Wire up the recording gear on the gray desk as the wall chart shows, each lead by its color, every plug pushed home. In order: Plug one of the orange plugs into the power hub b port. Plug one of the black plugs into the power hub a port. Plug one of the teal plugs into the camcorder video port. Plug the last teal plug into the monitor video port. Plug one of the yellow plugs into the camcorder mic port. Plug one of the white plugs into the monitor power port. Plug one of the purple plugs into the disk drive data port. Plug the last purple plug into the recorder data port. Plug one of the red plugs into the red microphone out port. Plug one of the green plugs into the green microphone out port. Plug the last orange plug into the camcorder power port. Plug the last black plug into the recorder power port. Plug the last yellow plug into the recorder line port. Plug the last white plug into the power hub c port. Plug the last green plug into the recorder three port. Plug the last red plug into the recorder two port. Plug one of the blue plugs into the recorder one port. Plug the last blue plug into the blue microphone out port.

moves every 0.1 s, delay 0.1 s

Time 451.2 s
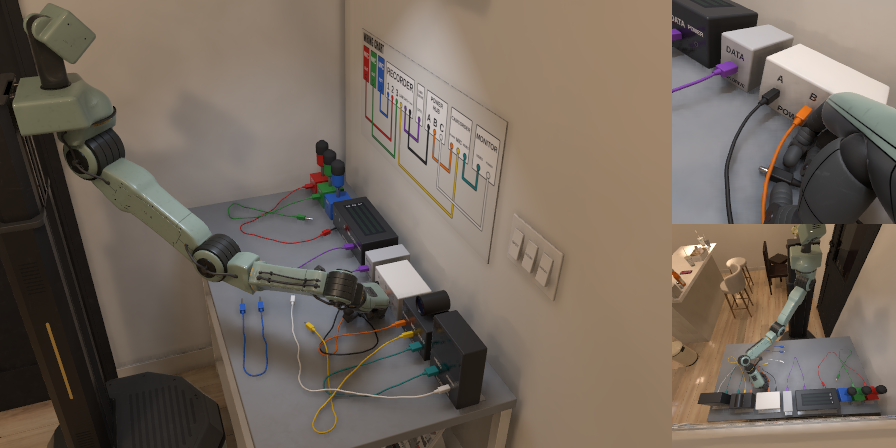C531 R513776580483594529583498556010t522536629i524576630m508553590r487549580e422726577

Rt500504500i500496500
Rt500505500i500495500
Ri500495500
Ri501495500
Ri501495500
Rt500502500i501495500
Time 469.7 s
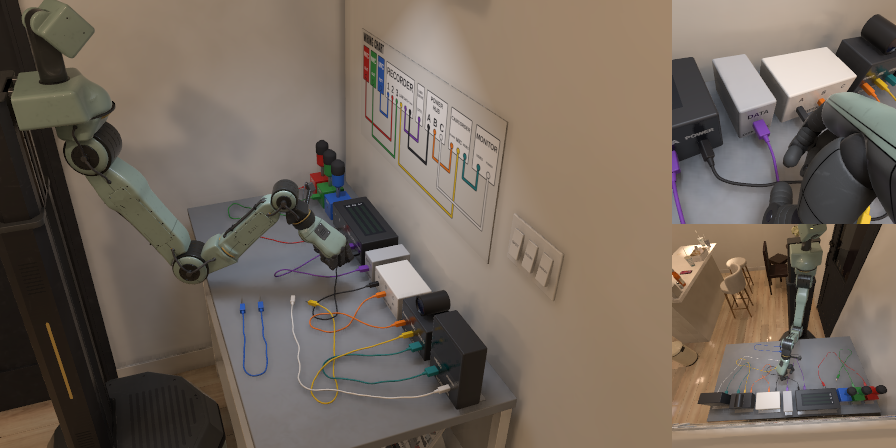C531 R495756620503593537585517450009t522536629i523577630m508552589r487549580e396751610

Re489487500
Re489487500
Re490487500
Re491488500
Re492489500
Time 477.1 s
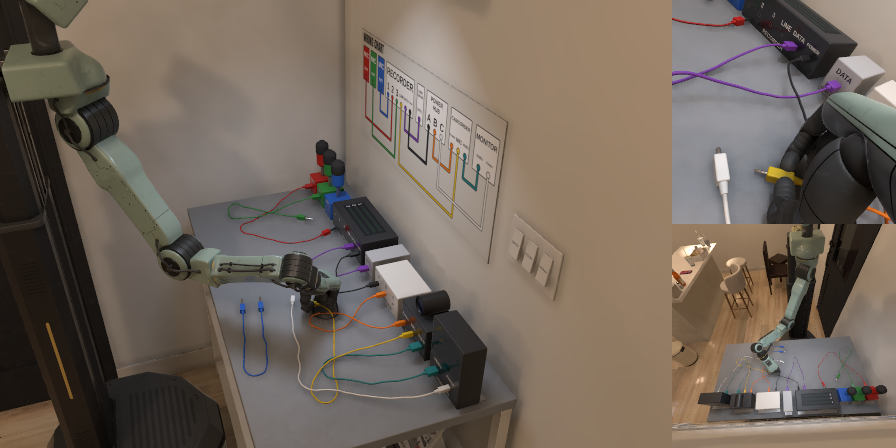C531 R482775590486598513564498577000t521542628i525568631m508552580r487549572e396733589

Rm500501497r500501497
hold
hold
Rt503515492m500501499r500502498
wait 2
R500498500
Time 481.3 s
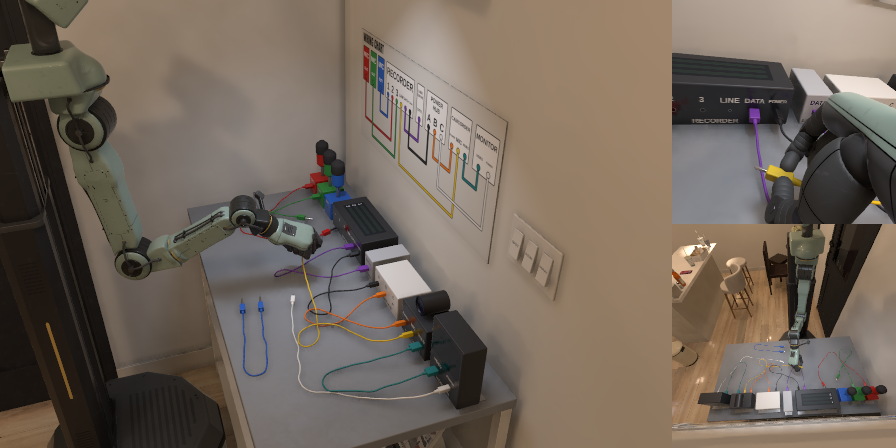C531 R474760636516590540598491481000t523542628i525567631m508554576r487552567e357748610

R504502509499513498500
R504502510499514498500
R504502509499514498500
R504501509499514498500
R504501510499514498500
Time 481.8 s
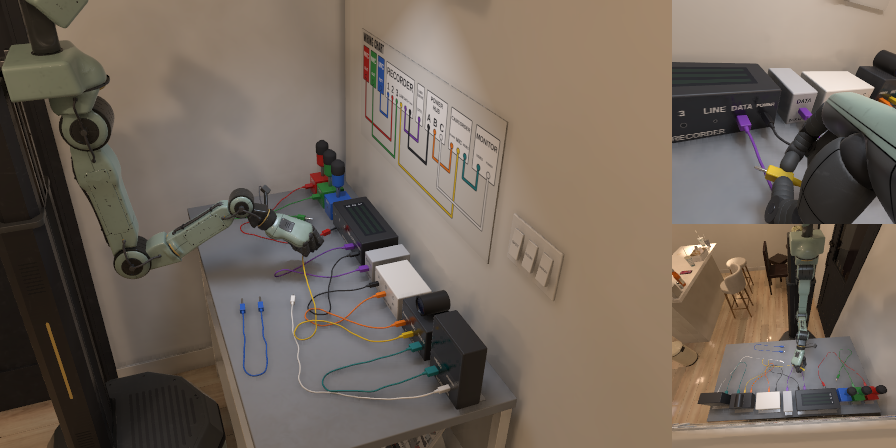C531 R476761640527590534591488460000t523542628i525567631m508554576r487552567e355748612

R503501510499514498500
R504501509499514498500
R505501510499514498500
R504502510499514498500
R504501510499514498500
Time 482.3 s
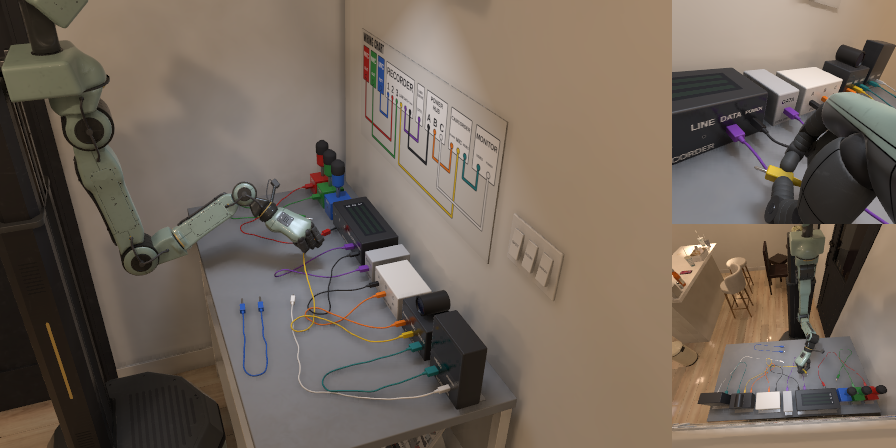C531 R479762645539589523576484437000t523542628i525567631m508554576r487552567e359748616

R505501510499514498500
R506502510498514498500
R507503510498514499500
R509504510499514499500
R512505510499514499500
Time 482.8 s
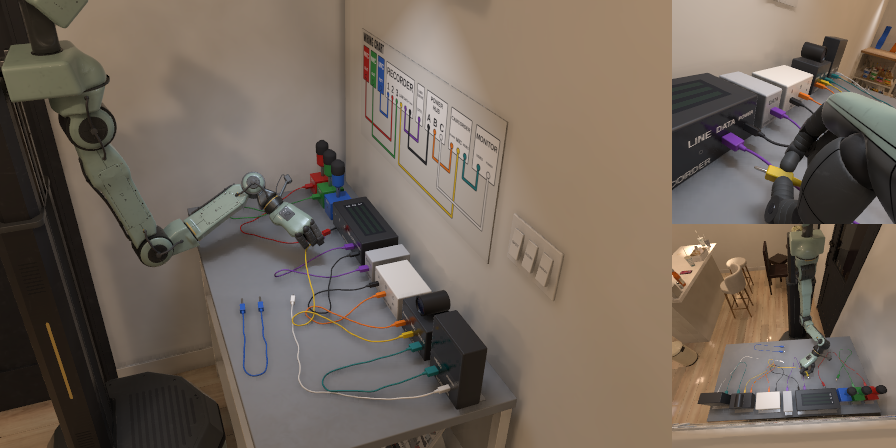C531 R483763649547588509555479419000t523542628i525567631m508554576r487552567e367746624

R513505511498514500500
R514505511498514500500
R514506510498514499500
R513506509498513499500
R512505508499508500500
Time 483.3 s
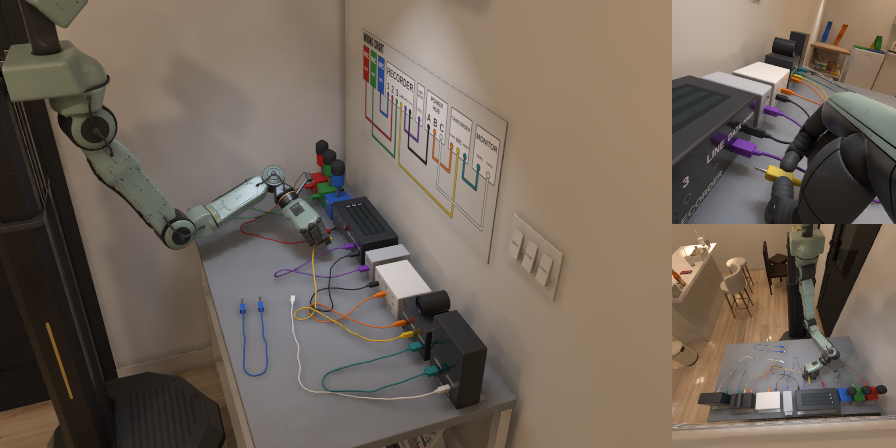C531 R491766655549587491528475407000t523542628i525567631m508554576r487552567e381739636

R511505506
R508504504
R505502502
R502501501
hold
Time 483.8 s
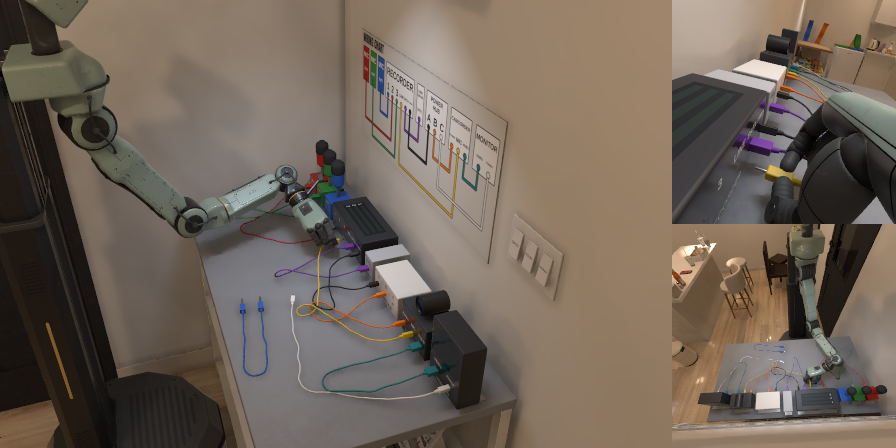C531 R496769658548586487521474406000t523542628i525567631m508554576r487552567e388734642

hold
R500500500
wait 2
R501500500
R502500500500499500500
R503500500499497501500
R504500501499496501500
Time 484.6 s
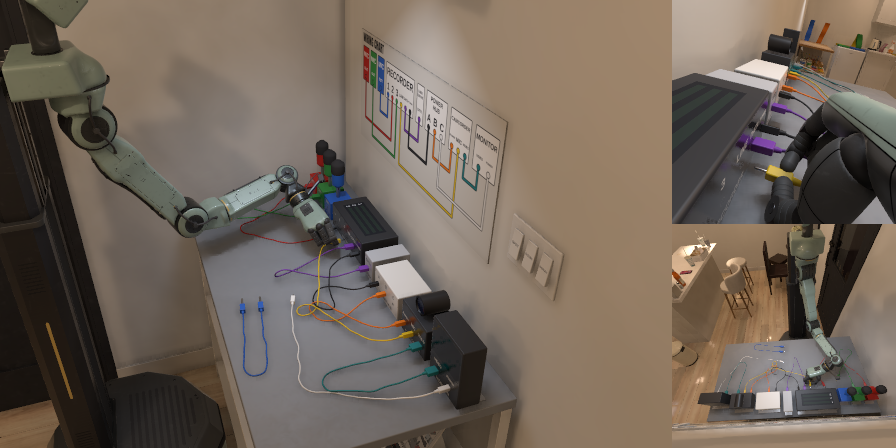C531 R496769658549587487522474406000t523542628i525567631m508554576r487552567e389734641

R504500501500496501500
R504500500500496501500
R503500499
R502500499500499500500
R501500500500499500500
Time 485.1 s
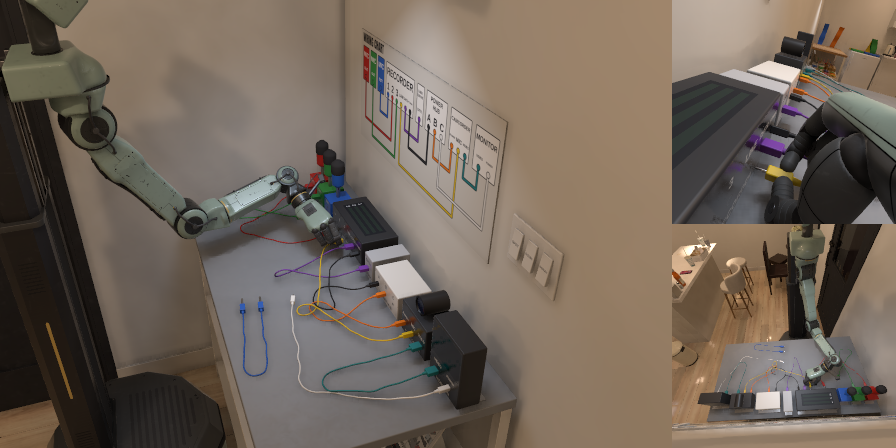C531 R498769658548587490529474408000t523542628i525567631m508554576r487552567e389734640

hold
hold
Rt502515493i504484489
hold
R501500501
hold
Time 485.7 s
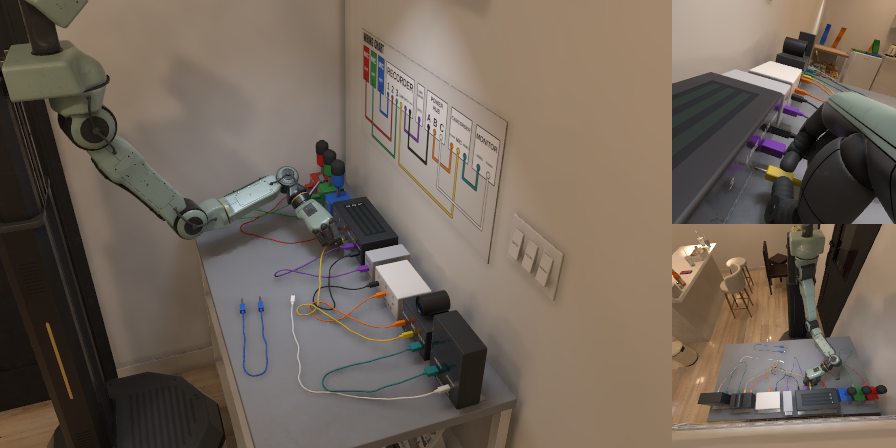C531 R499769658548587490529474408000t523542628i525567631m508554576r487552567e388734640

R502499502
hold
R502499501
R502500501
R502500500
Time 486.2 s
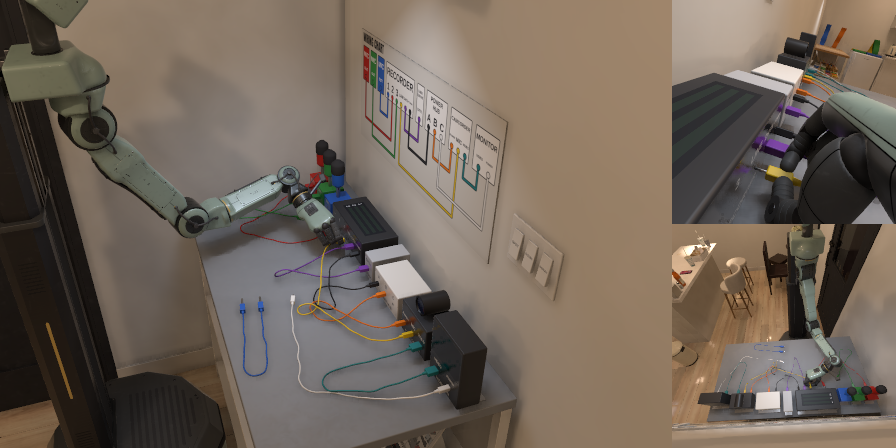C531 R500769659548587490529474408000t523542628i525567631m508554576r487552567e389734641

R502500500
R502500501
R502500501
R502500501
R503500501
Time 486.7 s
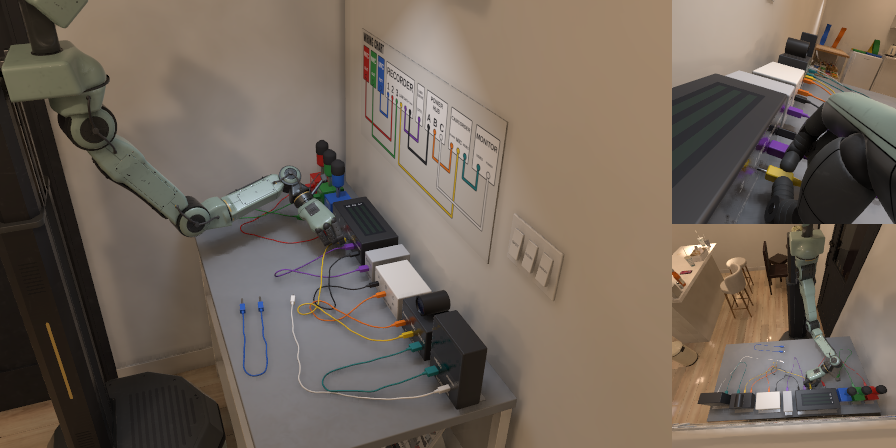C531 R501769659548587490529474408000t523542628i525567631m508554576r487552567e390733641

R503500502
R500500500
hold
hold
hold
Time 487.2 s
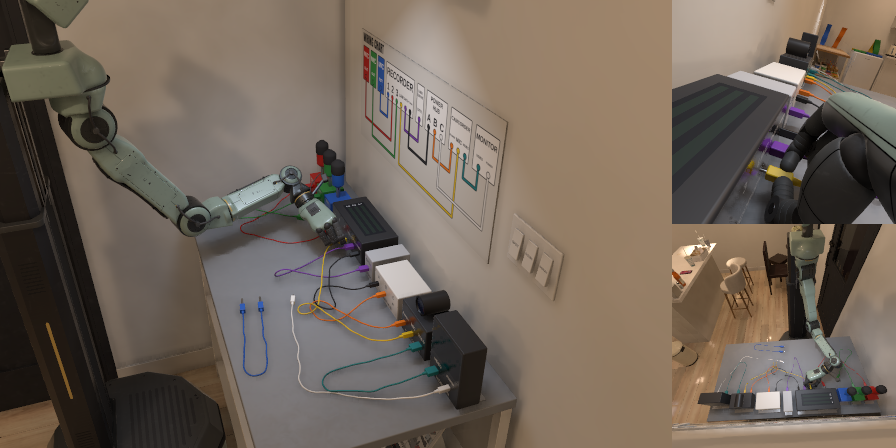C531 R501769659548587490529474408000t523542628i525567631m508554576r487552567e391733641

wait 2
R499500500
hold
R501500501
hold
R502499501
R503500502
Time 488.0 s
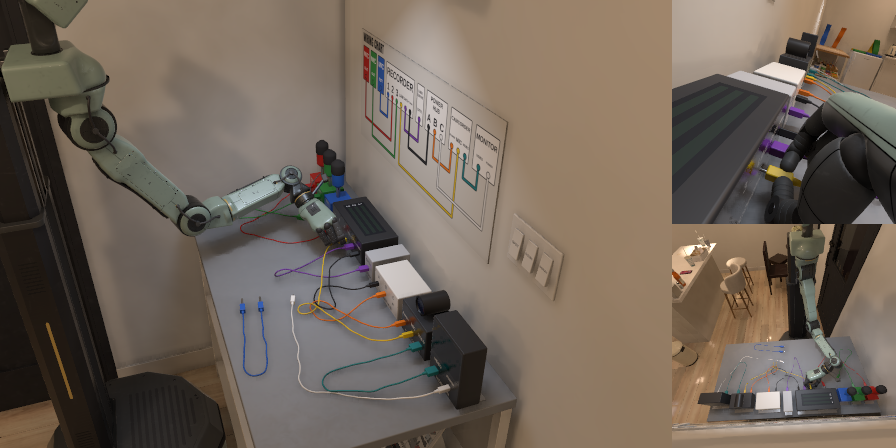C531 R501769659548587490529474408000t523542628i525567631m508554576r487552567e391733642

R504500502
hold
R504500502
R505500502
R505500502
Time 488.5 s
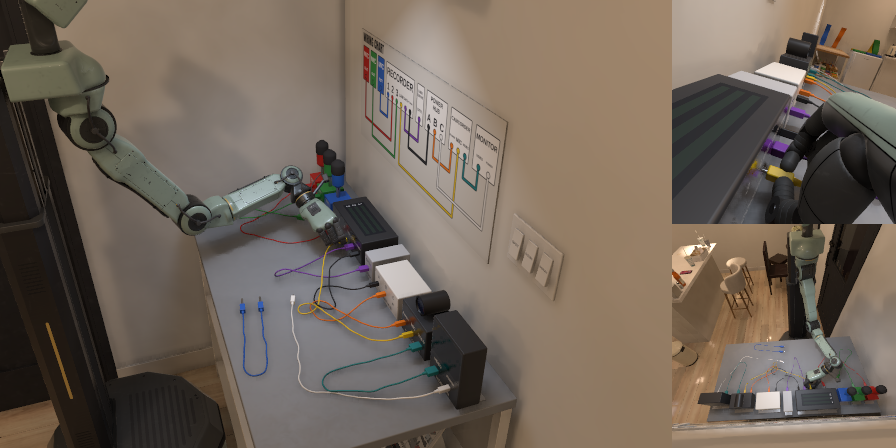C531 R502769659548587490529474408000t523542628i525567631m508554576r487552567e391732642

R506500503
R506500503
R506500503
R507500503
R507500503
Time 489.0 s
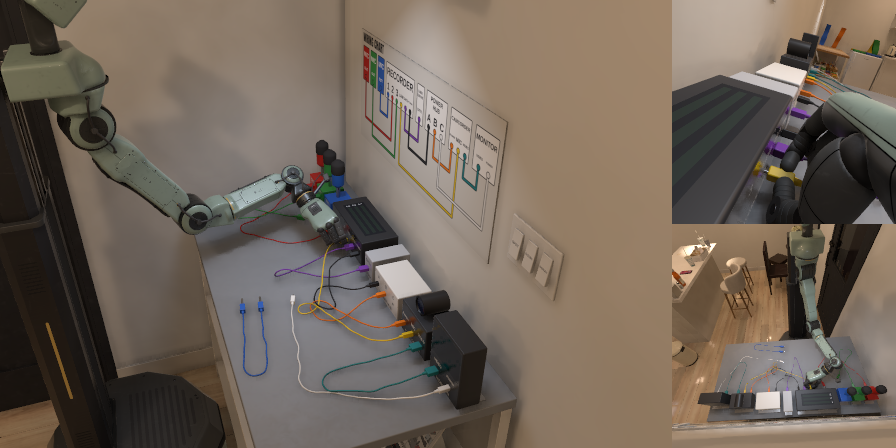C531 R502769659548587490529474408000t522542628i525567630m508554576r487552567e392732642

R507500503
R506500503
R506500503
hold
R501501500500500500500
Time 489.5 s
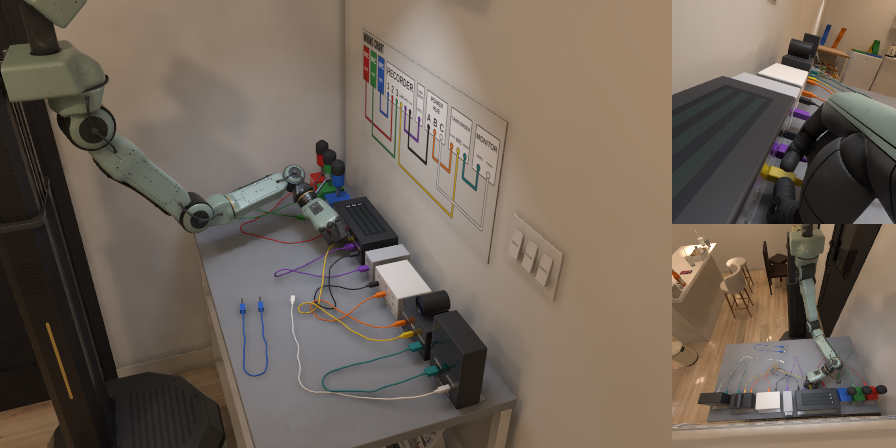C531 R504769660548587490529474408000t521542628i525567630m508554576r487552567e393731643

R501501501
hold
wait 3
R501500500
hold
R500501500
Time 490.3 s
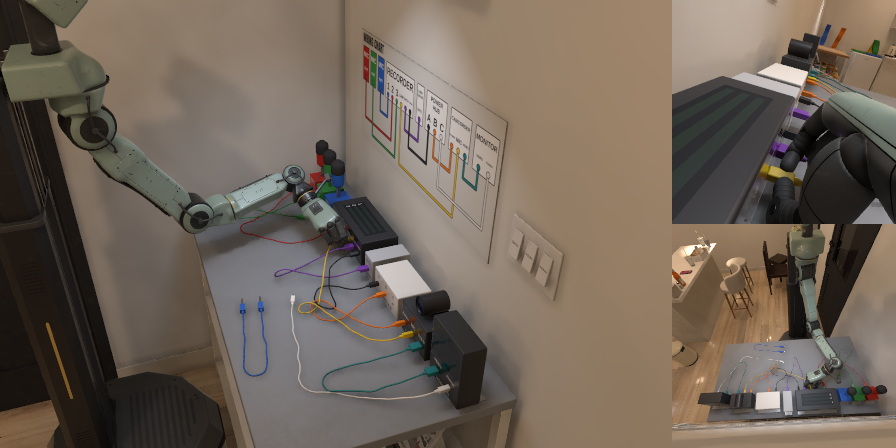C531 R503769660548587490529474408000t522542628i525567630m508554576r487552567e393731643

R499501500
hold
R499500499
hold
hold
R499500500
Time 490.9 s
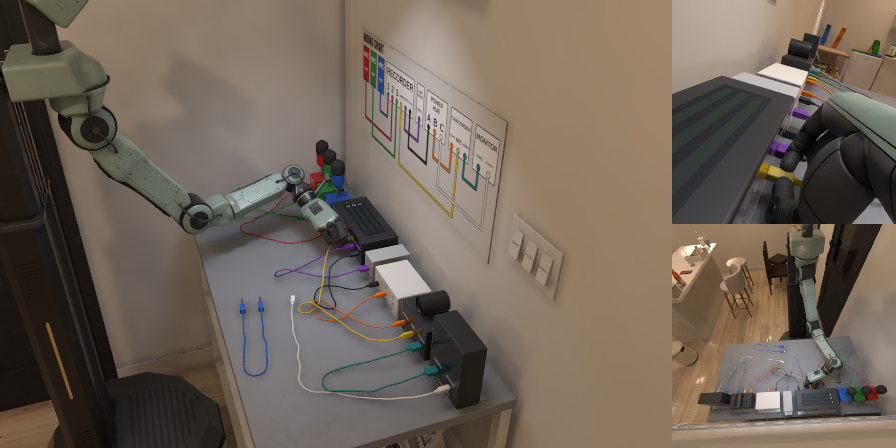C531 R503769660548587490529474408000t523542628i525567630m508554576r487552567e392731643

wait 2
Rt502511495i503488492
R499500500t501504499i501496498
R499500501t500499500i499500500
R499500502i498501500
Rt499499500i499501500
Rt500499500
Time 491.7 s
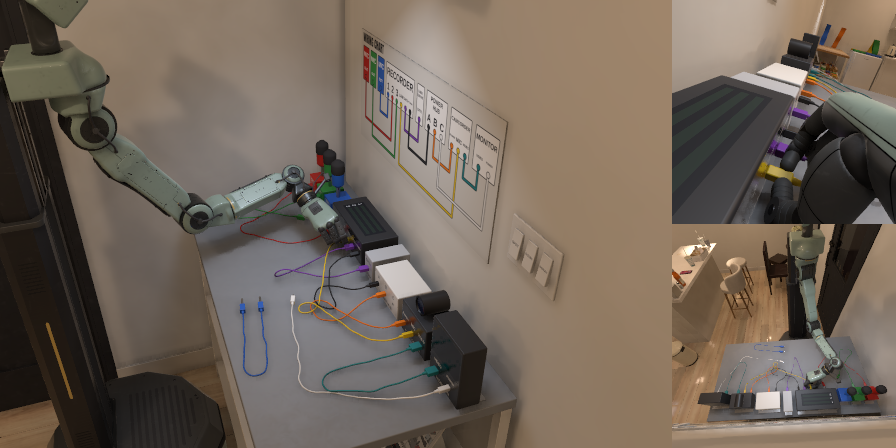C531 R503769660548587490529474408002t523540629i524569631m508554576r487552567e392731643

Rt500497499i500502499
Rt500496499i500504499
Rt500497500
R500499500
R498495501t500498500i499504500m500499506r500498505
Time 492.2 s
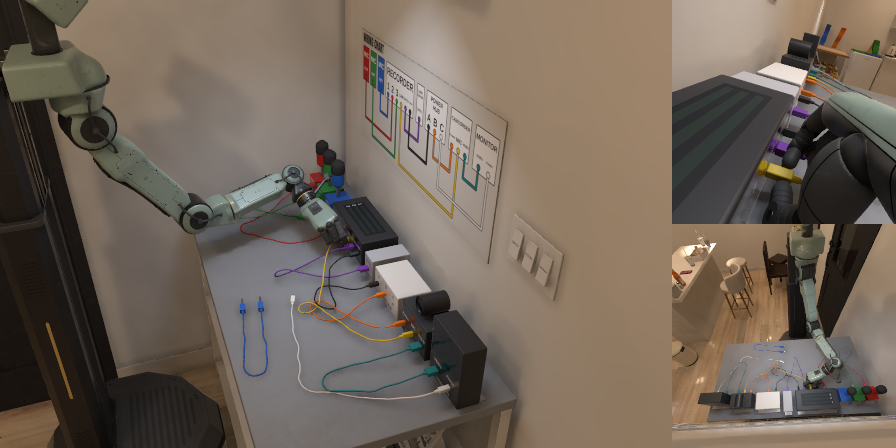C531 R503769660547587490529474408008t523537628i524573630m508554576r487552567e392731643

R496490502t500499500m500500507r500496508
R492483502m500500507r500497508
R488478501500499500500m500500507r500499507
R485477495501497501500m500499506r500500505
R484481487501495502500
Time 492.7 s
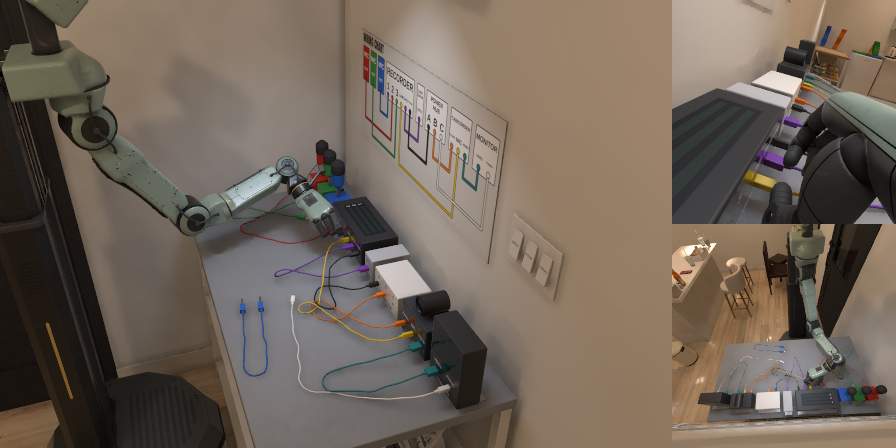C531 R499762661548587491530474408011t523536628i523577630m508554585r487548576e390733642

R486488476501490503500
R488495467502486504500m500500501
R489497463502484504500
R490497463502484504500
R490497463502484504500
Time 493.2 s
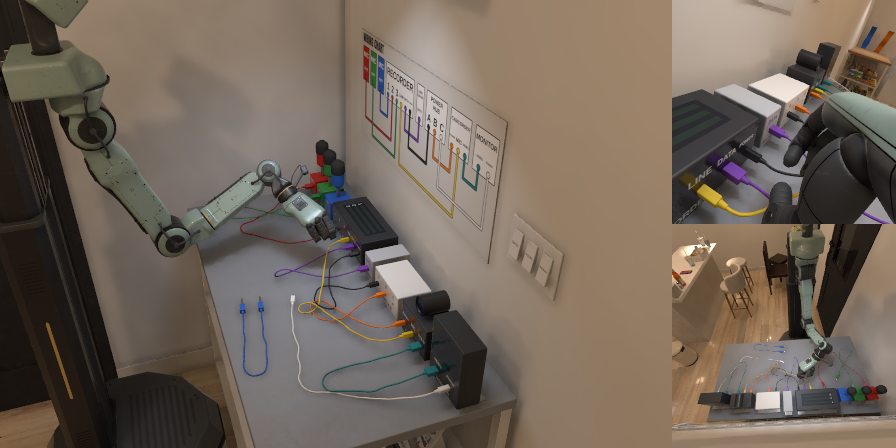C531 R491756648543590503550479416010t523536628i523577630m508553589r487548579e378742629

R490498463502484504500
R490498463502485504500
R491498463502485504500
R490499465502484504500
R488501467502484503500
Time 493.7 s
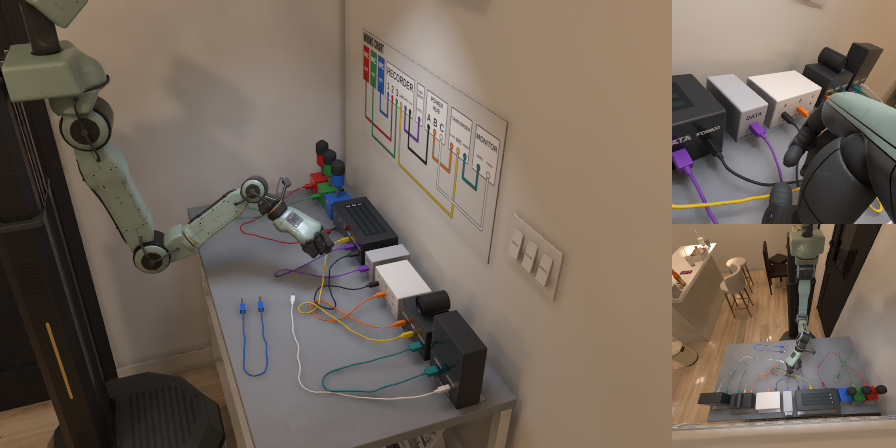C531 R484755626530593520577489437010t523536628i523577630m508553589r487548579e368746615

R486504469501484502500
R486506470500483502500
R486508471500483502500
R486509472501484502500
R485510472501484502500
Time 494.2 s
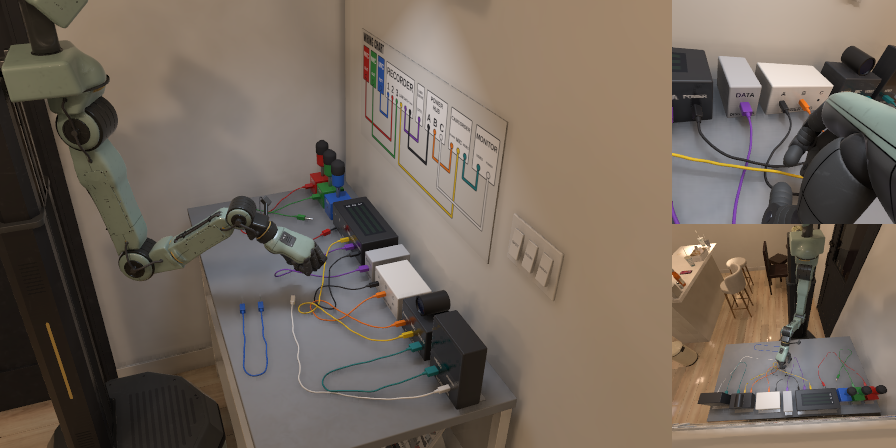C531 R477757611519594529592493463010t523536628i523577630m508553589r487548579e361748608

R485509473500483502500
R486510474500483502500
R488513477500485502500
R493519485500492501500
R497522494
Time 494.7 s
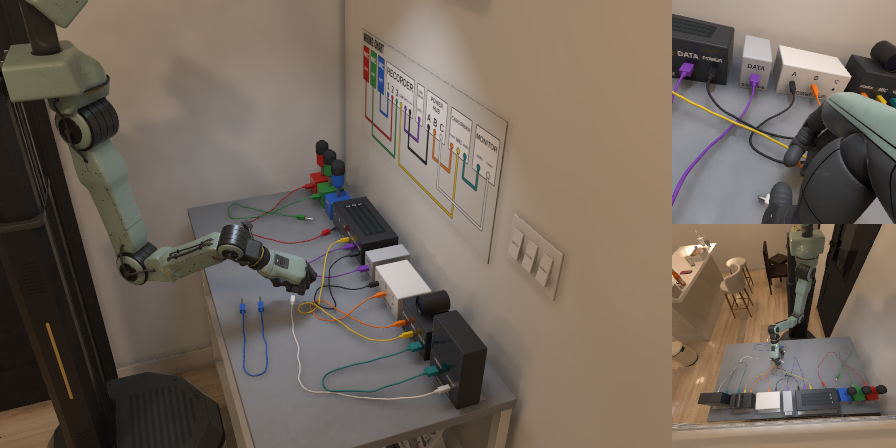C531 R468763596506594534600496493010t523536628i523577630m508553589r487548579e362747603

R498518499
R500511500
R500505500
hold
R500500500500500500500
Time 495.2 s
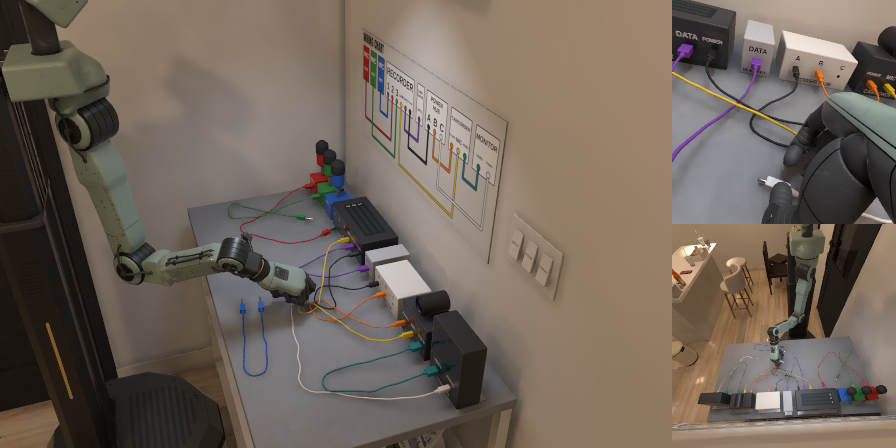C531 R467771595505594534600497495010t523536628i523577630m508553589r487548579e360748604

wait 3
R500500500
R500501500
R500503500
R500504500500499501500
R500505500
R500505500
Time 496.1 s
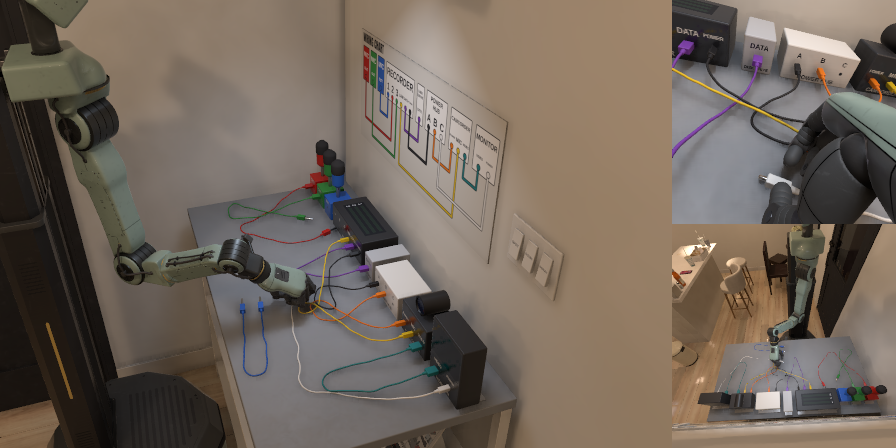C531 R467772595504594534600497496010t523536628i523577630m508553589r487548579e360748604

R500506500
R500506500
R500505500
R500504500
R500503500
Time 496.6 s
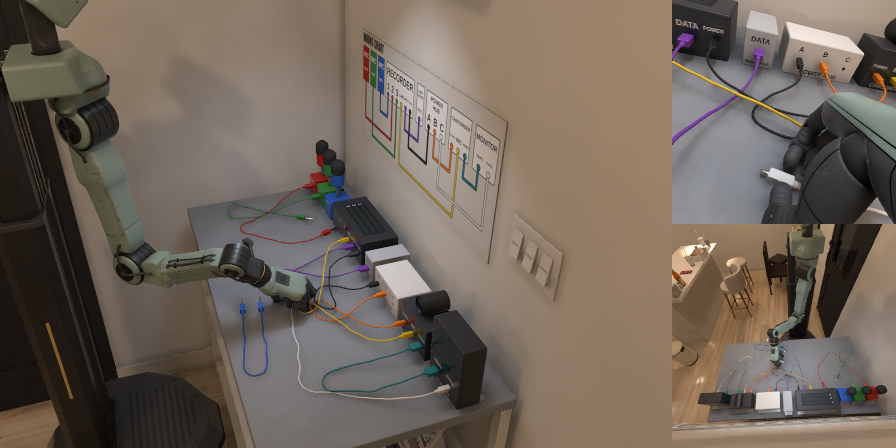C531 R467775595504594534600498496010t523536628i523577630m508553589r487548579e359748604

R500502500
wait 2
Rt500501500
Rt499505500i500496500
hold
Ri501496500
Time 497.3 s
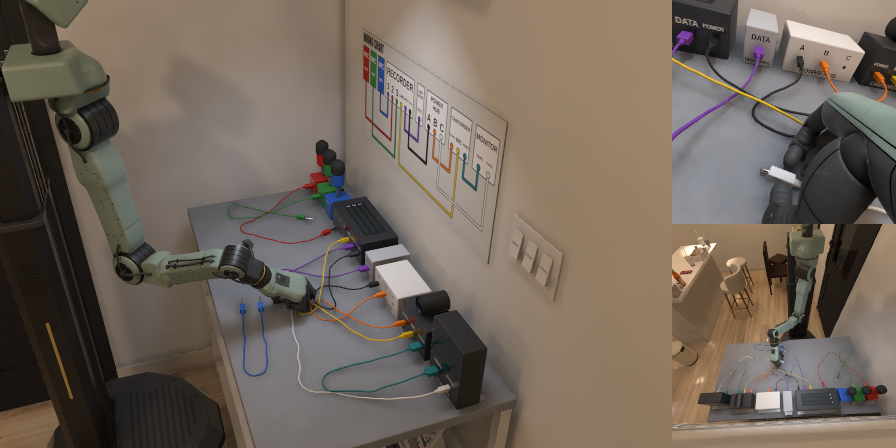C531 R467776595504594534600497496009t522537628i524576630m508553589r487548579e359748604

Ri500496500
Ri500496500
Rt500501500i500496500
Rt500503500i500496500
Rt500501499i500498499
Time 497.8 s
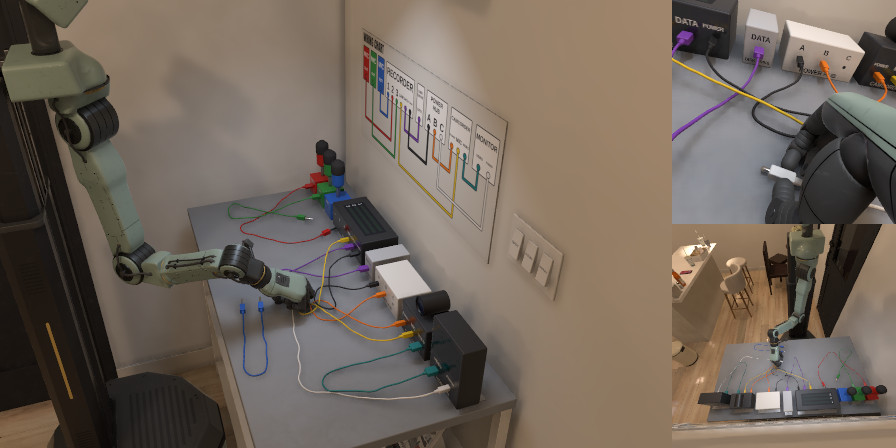C531 R467776595504594534600497496002t522541628i524570630m508553589r487548579e359748604

R500501500t501508496i501492496m500500498r500500498
R500502500t502514493i503487492m500500496r500500496
Rt502517492i503485491
Rm500500496r500500496
R500502501t502516492i501485491m500500496r500500497
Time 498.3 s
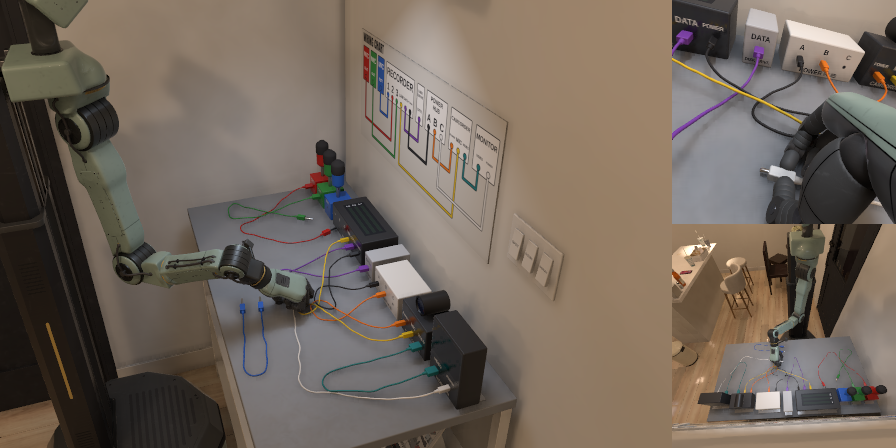C531 R467777595504594534600497496000t522543628i526568630m508553586r487548576e359748604

Rm500500496r500500497
R500501500i499485491m500500496r500501497
hold
Rm500500497r500501497
Ri503484491m500500497r500501497
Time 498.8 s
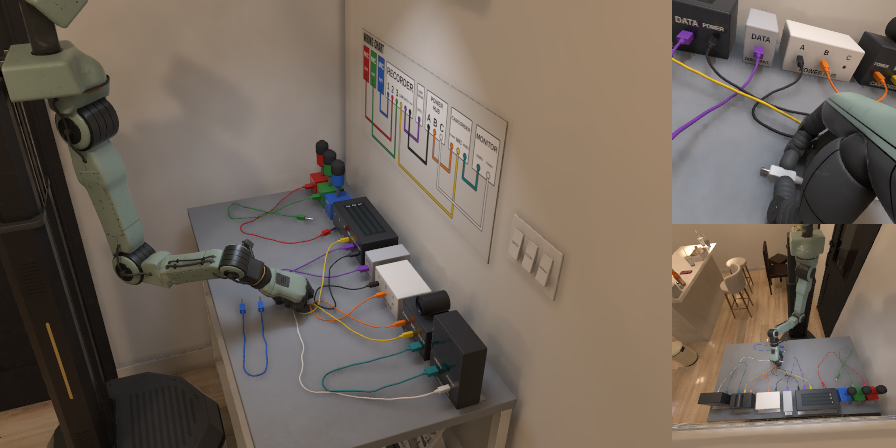C531 R467776595504594534600497496000t522543628i526569631m508553580r487549571e359748604

hold
Rt503516492m500501498r500501498
R500501501
hold
hold
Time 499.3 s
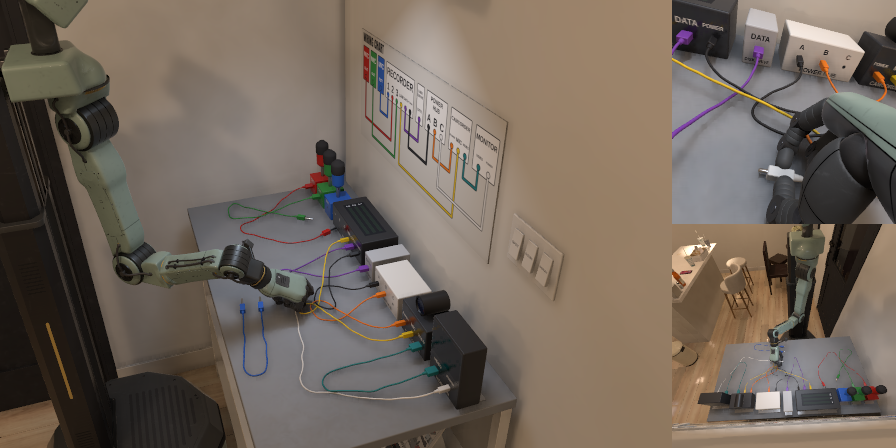C531 R467776595504594534600497496000t522543628i530567631m508554576r487551568e359748604

R500497501
R500492501
R500485500
R501478499
R503476498500502500500
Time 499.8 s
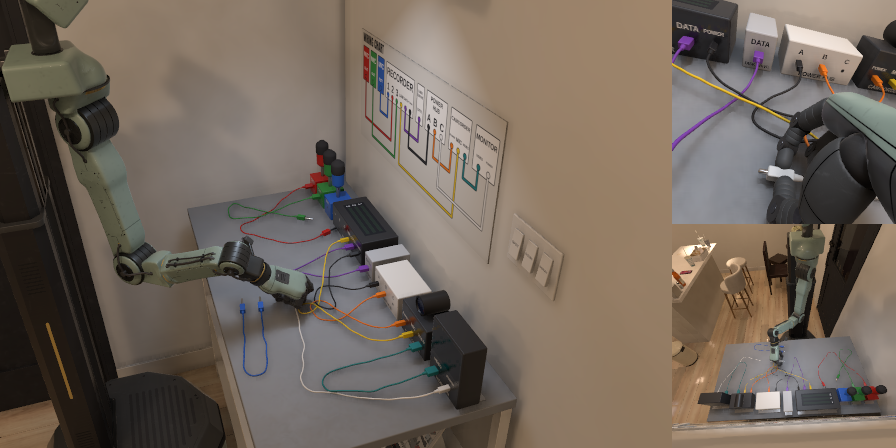C531 R467773595504594534600497496000t522543628i530567631m508554576r487551567e360748604

R507476497500505500500
R512480495500510501500
R517484493500514501500
R519487492500515501500
R520488491500516501500
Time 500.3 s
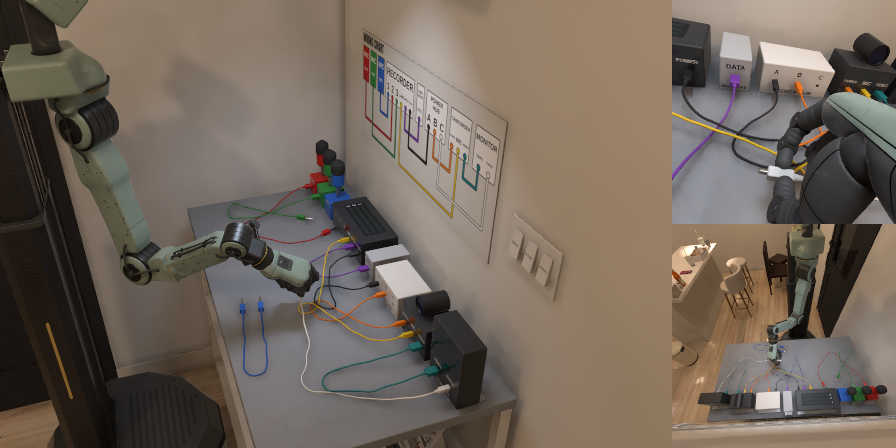C531 R473761592508594533598498481000t522543628i530567631m508554576r487551567e365747602

R520488491500516501500
R521488491499516501500
R520492491499516501500
R519496492500516501500
R519498492500516501500
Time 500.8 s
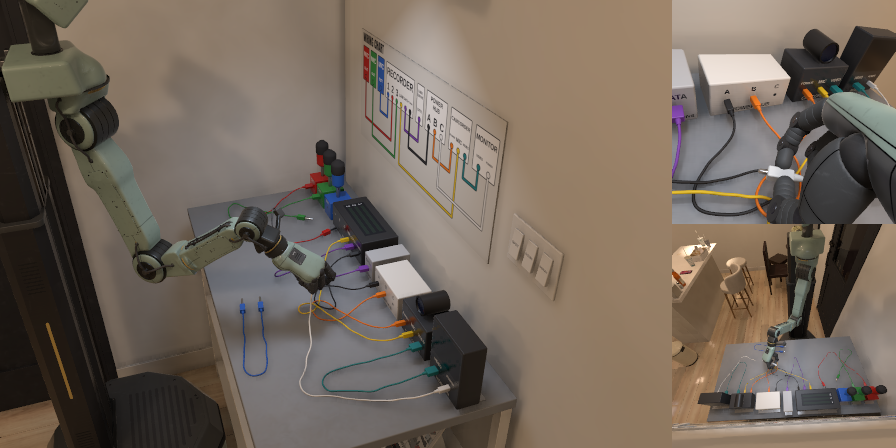C531 R484755587515594530588501452000t522543628i530567631m508554576r487551567e375744601

R518501492500515501500
R517501491500516500500
R517501492500516500500
R518501492500516501500
R518502492500516501500
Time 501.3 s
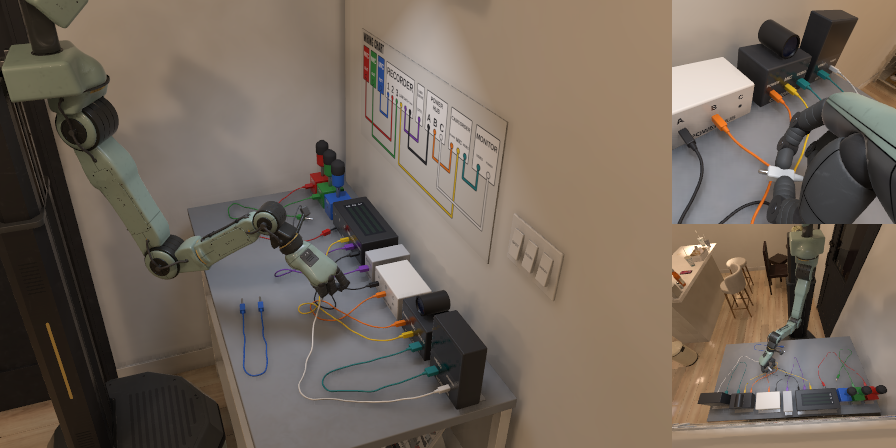C531 R495755582522594525569503428000t522543628i530567631m508554576r487551567e383741602

R518502492500516501500
R518501493501516501500
R519502493500516500500
R520505494500516500500
R522509497501516501500
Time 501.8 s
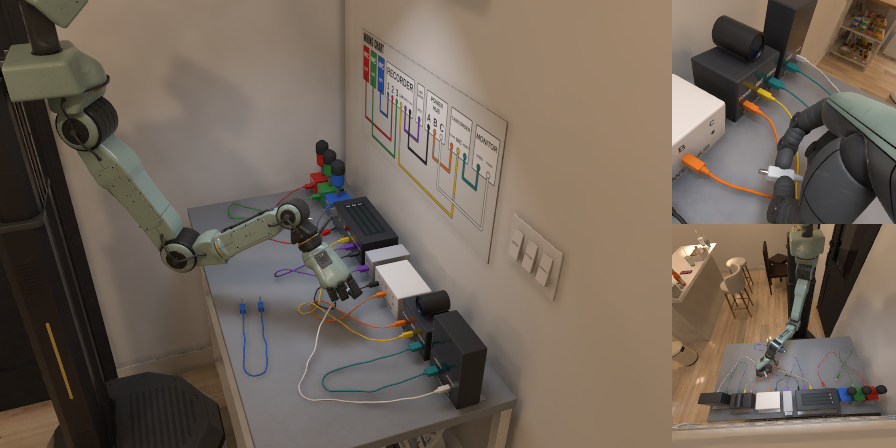C531 R505756577527594519546505411000t522543628i530567631m508554576r487551567e395736603

R524512499501516501500
R525515502500516500500
R524516503500515500500
R521516504500509500500
R518515503
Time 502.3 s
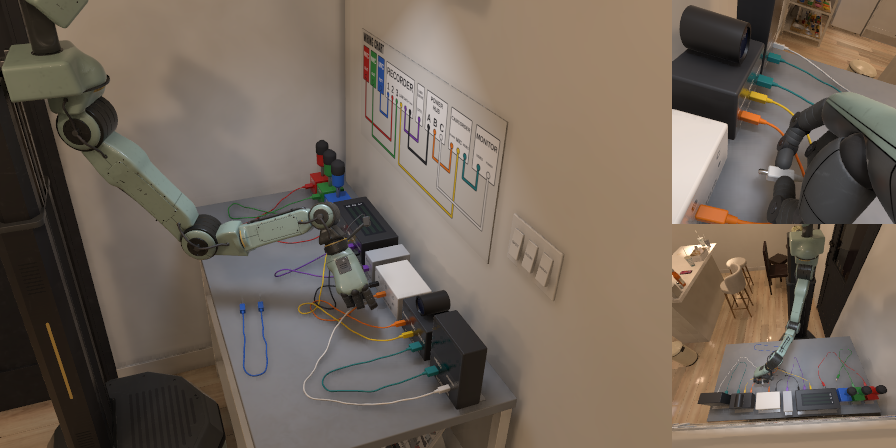C531 R519764576531594511514507401000t522543628i530567631m508554576r487551567e409727605

R512512503
R507507502500500500500
hold
R500500501
hold
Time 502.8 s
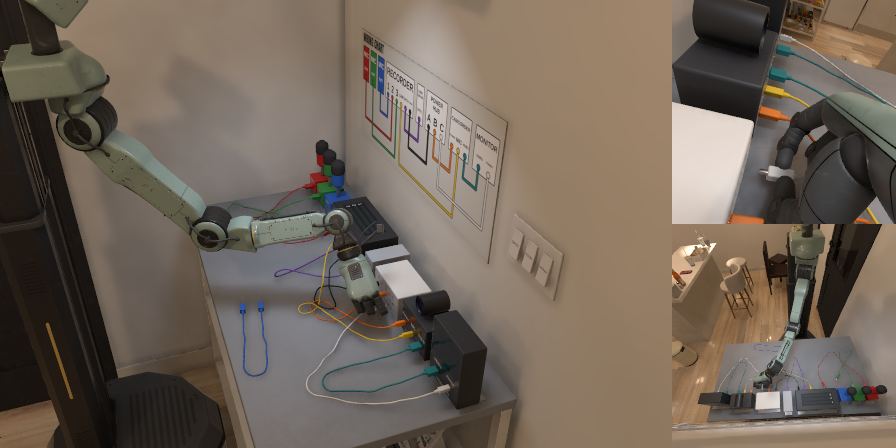C531 R525769577531595510511507401000t522543628i530567631m508554576r487551567e414722606

R500500500
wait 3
R501499500
hold
R503499501499501501500
R504499501
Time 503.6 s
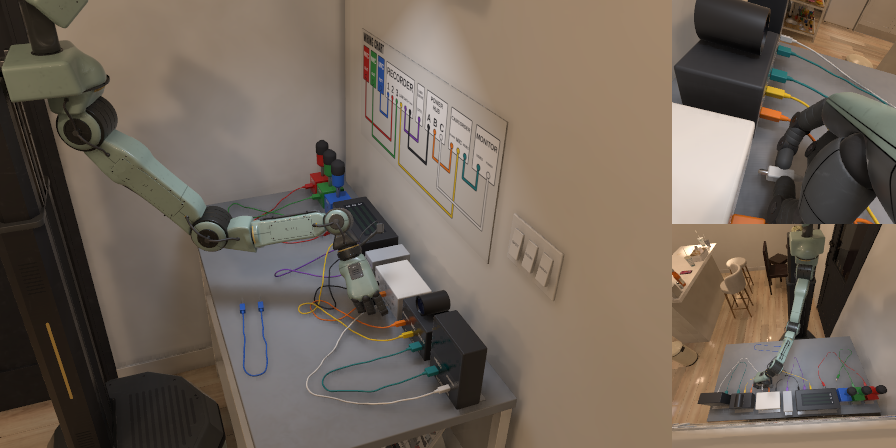C531 R526769578531595510511507401000t522543628i530567631m508554576r487551567e415722606

R504499501500501502500
R503500501500501502500
R503499501
R502500500
R502499500
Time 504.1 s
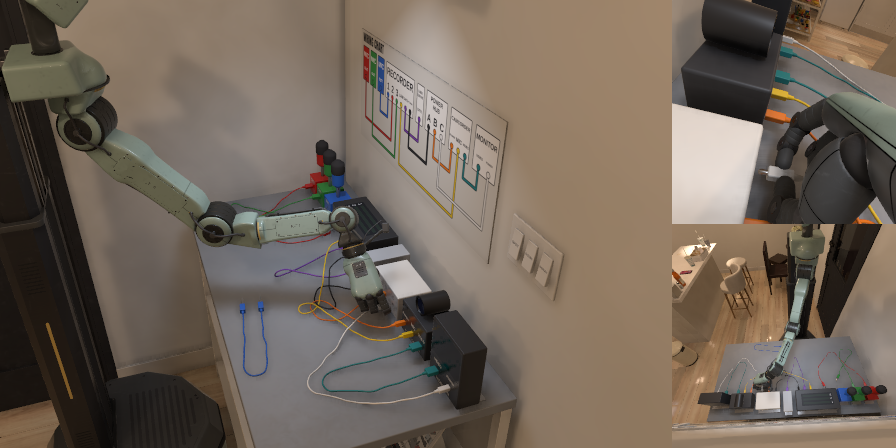C531 R528769578529595509509507401000t522543628i530567631m508554576r487551567e418719607

R501499501
R501500501
R502500501
hold
R502500501
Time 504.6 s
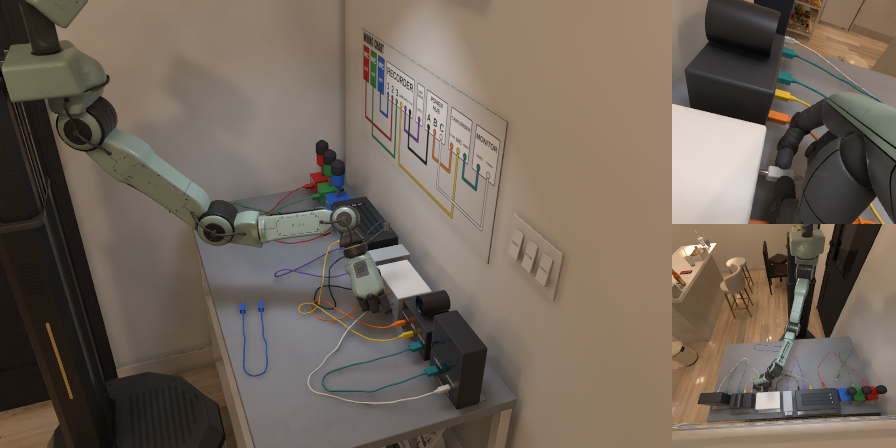C531 R529769578529595509509507401000t521543628i530567631m508554576r487551567e419718607

hold
R502500501
R502500501
R502500501499500500500
R503500501
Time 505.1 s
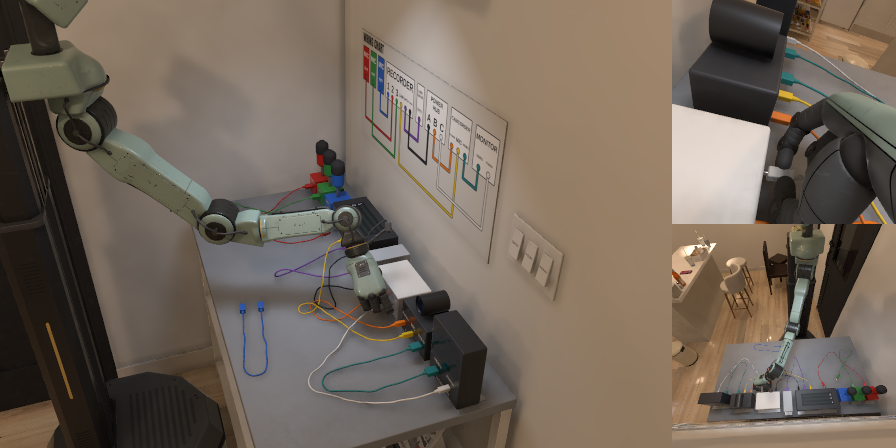C531 R529769578528595509509507401000t521543628i530567631m508554576r487551567e420717607

R503500501
R499500500
hold
hold
hold
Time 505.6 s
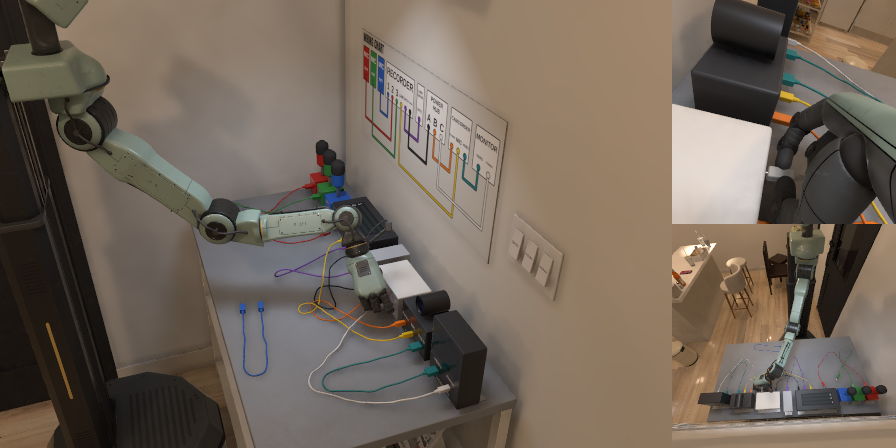C531 R530769579529595508509506401000t521543628i530567631m508554576r487551567e420717607

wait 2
R500500501
R501500501
R502500501
hold
R503499501t504516492i497484491r499501500
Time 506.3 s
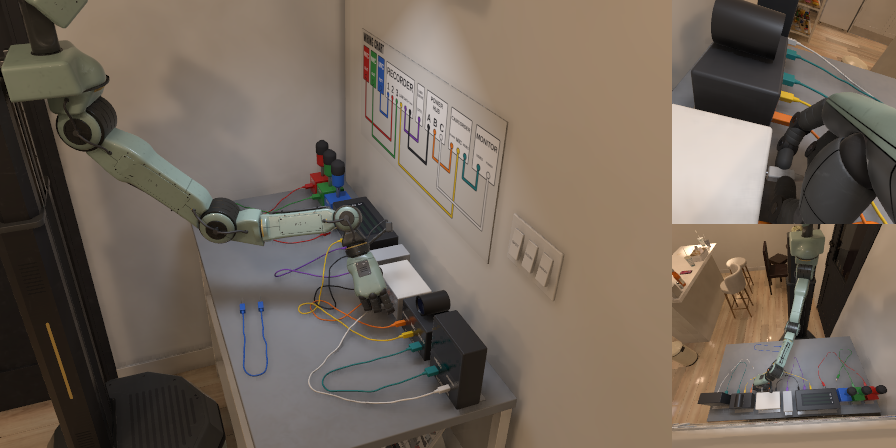C531 R530769579528596508509506401000t521543628i530567631m508554576r487551567e420716607

R504499502
R504500502
R504500501
R505500501
hold
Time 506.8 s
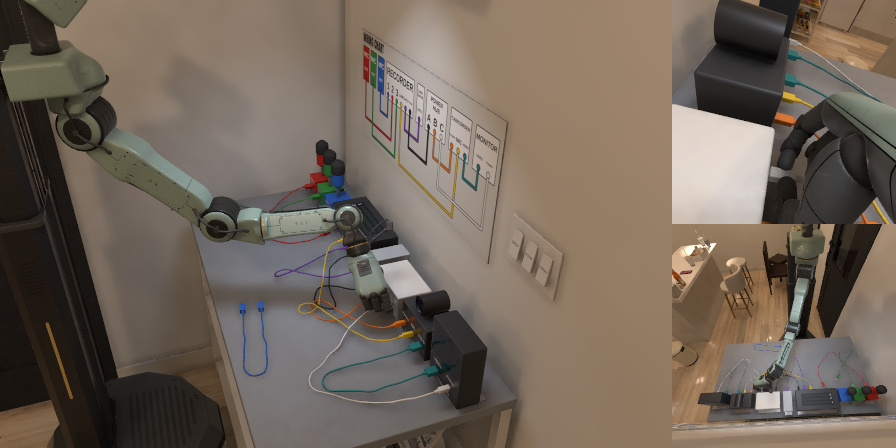C531 R530769579528596508509506401000t520543628i528568631m508554576r486552567e421715607

R505500502
R506500502
R506500503
R506500503
R506500502
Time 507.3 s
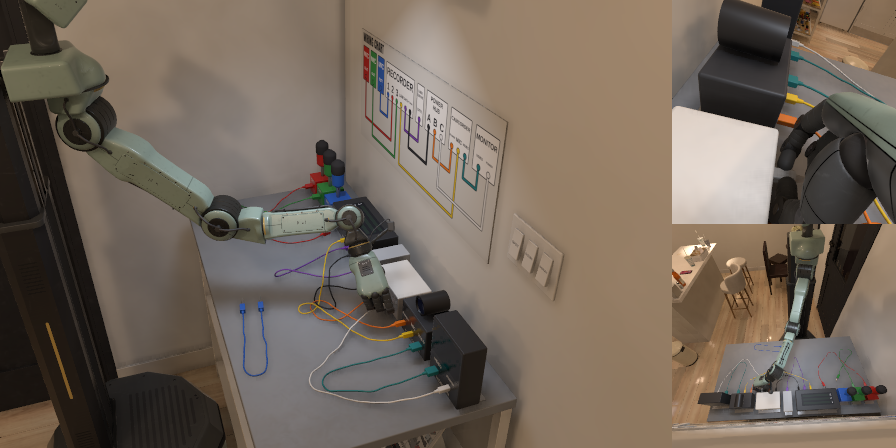C531 R532769579528595508509506401000t519544628i528568631m508554576r486552567e422714607

R505500502
R506500503500500500500
R507500503
hold
hold
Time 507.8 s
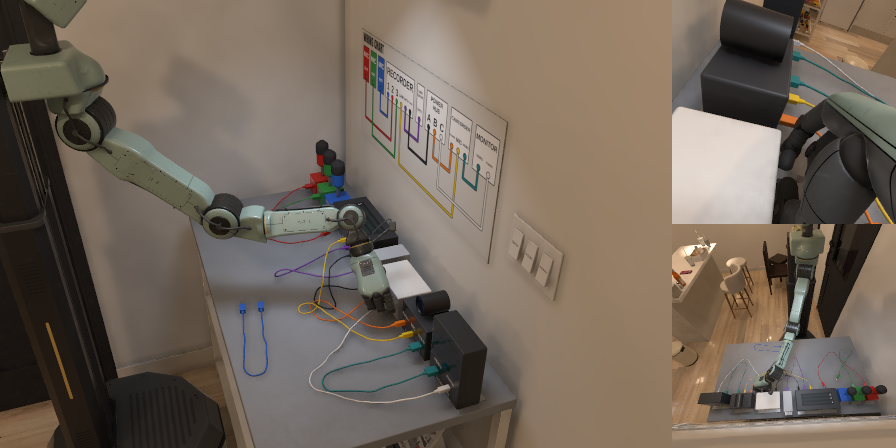C531 R532769579528596509509506401000t518544628i528568631m508554576r486552567e423713607

R501501501
Rt507516492i500483489
hold
hold
hold
